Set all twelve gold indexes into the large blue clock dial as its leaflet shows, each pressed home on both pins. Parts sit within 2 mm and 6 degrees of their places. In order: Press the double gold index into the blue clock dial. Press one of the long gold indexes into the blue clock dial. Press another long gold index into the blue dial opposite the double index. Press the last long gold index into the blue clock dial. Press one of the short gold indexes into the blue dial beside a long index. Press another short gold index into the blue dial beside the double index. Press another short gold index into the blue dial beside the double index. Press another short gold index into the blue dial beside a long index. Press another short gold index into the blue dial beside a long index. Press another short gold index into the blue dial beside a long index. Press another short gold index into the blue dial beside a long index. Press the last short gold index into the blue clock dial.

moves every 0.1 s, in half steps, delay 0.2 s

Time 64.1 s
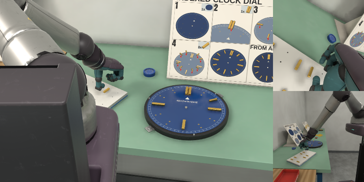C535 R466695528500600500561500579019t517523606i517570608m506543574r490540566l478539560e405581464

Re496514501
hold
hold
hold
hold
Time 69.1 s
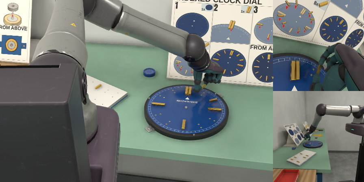C535 R546695520500600499565501576013t518527607i518565608m507545562r489542556l478542551e455600484

R499510498
R499504498
hold
hold
hold
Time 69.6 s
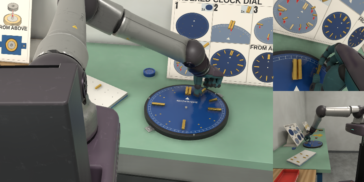C535 R546699520500600500565500576013t518527607i518565608m507545562r489542556l478542551e456603484

hold
hold
R499498498
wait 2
R498500497500502500500
hold
R498502497500502500500
R498504497500502500500
R499506498
R500506497
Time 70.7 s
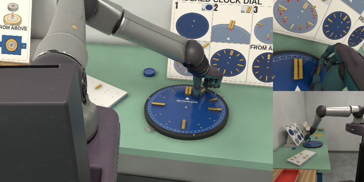C535 R546699520500600500565500576013t518527607i518565608m507545562r489542556l478542551e456603484

R502506499
R500506497
R500508497
R500498497
hold
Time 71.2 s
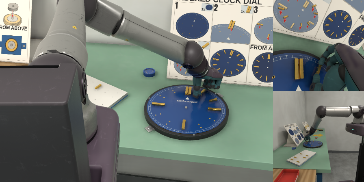C535 R546700520500600500566500575013t518527607i518566608m507545562r489542556l478542551e456604484

hold
hold
hold
hold
hold
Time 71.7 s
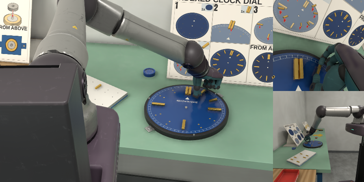C535 R546700520500600500566500575013t518527607i518565608m507545562r489542556l478542551e456603484

Rt501516492i502485493r500501500
R500498497
hold
R502500499
R502502499
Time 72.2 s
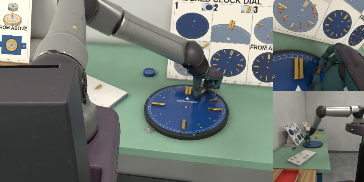C535 R546700520500600500566500575013t518527607i517566608m507545562r490543556l478542551e456603484

R500504497
R500508497
R500510497
R500498497
hold
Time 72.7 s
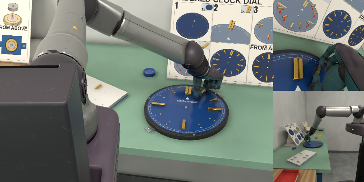C535 R546700520500600500566500575013t518527607i517566608m507545562r490543556l478542551e456604484

hold
hold
hold
hold
R499500498500498500500
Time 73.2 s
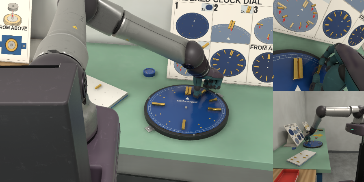C535 R546700520500600500566500575013t518527607i517566608m507545562r490543556l478542551e456603484

R499498498500496500500
hold
R500498500500496500500
R500500500
R500502500
R499504498
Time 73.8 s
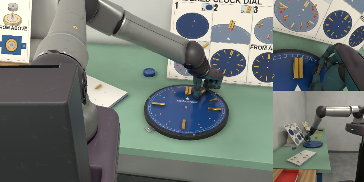C535 R546700520500600500564500577013t518527607i517566608m507545562r490543556l478542551e456603484

R500504497
R500506497
R500506497
R499506498
hold
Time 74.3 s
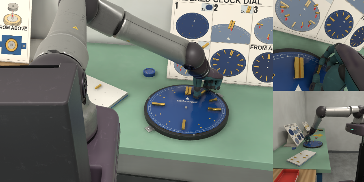C535 R546701520500600500564500577013t518527607i517566608m507545562r490543556l478542551e456604484

R500498497t500515493
hold
hold
hold
hold
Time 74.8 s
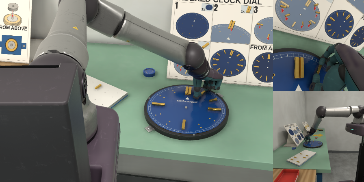C535 R546701520500600500564500577013t518527607i517566608m507545562r490543556l478542551e456604484

hold
Rt499514494
Rt499507497i501492497
R499494498t500499500i500500501
R499490498t500497500i500502500
R499486498t500495502i500505500
R499480498t499495500i499506499m500499503r500499502l500499502
R499476498t499499499i499503499m500498507r500497504l500499503
R496468498m500499508r500498506l501497504
R489464498i500499500m500499507r500500504l501499505
